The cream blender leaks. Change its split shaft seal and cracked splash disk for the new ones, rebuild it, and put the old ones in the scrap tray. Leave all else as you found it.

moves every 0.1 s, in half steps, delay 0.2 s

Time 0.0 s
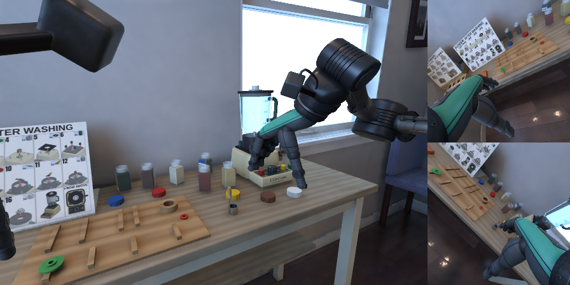C513 R527539349500600500441500581096t515488623i521606624m504606625r487607622l472604602e601520383 L453534280500600500559500420096t515512623i521394624m504394625r487393622l472396602e482556218

hold
R501494498e503490499 L501494498
R501484498e509468497 L501484498e501486498
R501470498502500501500e518446495 L502470497502500501500e505472496
R502458497e523432491 L502458497e507460493
R504448498e522424489 L502450497e506448492
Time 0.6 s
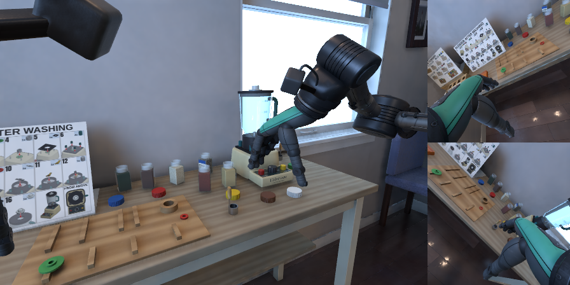C513 R527536349500600500441500581096t515488623i521606624m504606625r487607622l472604602e603514382 L453531280500600500559500420096t515512623i521394624m504394625r487393622l472396602e482553217

R503440499e521424488 L501442498e501438491
R500448500e518432488 L502448501e503444492
R500454500e516438487 L499454502e506450495
R500460500e515442489 L500458500e509454494
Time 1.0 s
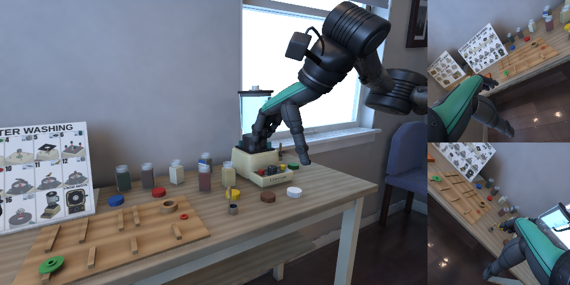C513 R527525348500600501441499581096t515488623i521606624m504606625r487607622l472604602e607499379 L454520279500600501559501420096t515512623i521394624m504394625r487393622l472396602e483541216

R500456500e515442489 L500456500e508452491
R500456500e514444487 L502456501e507450490
R500454500e512444489 L500456500e506450492
R500458500e512448489 L500458500e506454495
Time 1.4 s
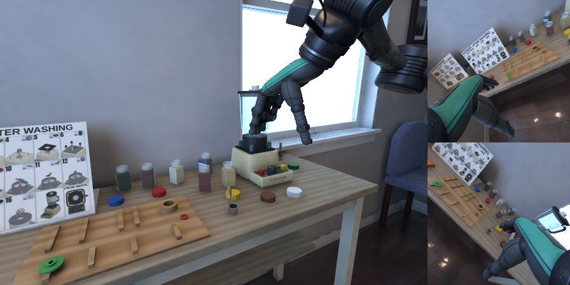C513 R527516348500600501441499581096t515488623i521606624m504606625r487607622l472604602e610487377 L454511279500600501559501420096t515512623i521394624m504394625r487393622l472396602e484531214

R499456502e512446489 L500456500e506452495
R501456503e512446489 L500456500e506450495
R500454500e512444489 L500454500e505448493
R500458500e510446490 L500456500e503452495
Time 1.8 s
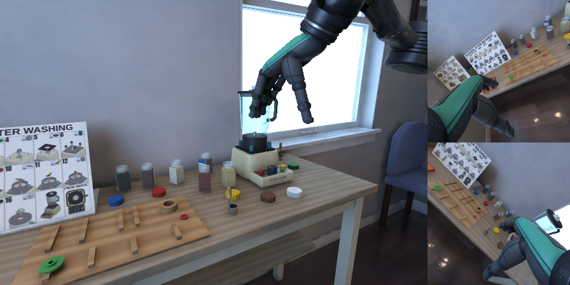C513 R527507348500600500441499581096t515488623i521606624m504606625r487607622l472604602e612476375 L454502279500600501559501420096t515512623i521394624m504394625r487393622l472396602e485521213

R500460500e508450491 L499458502e503454495
R499460502e508452491 L499460502e503454495
R499462502e507452493 L499462502e503456495
R500468500e507456493 L500468500e505462496
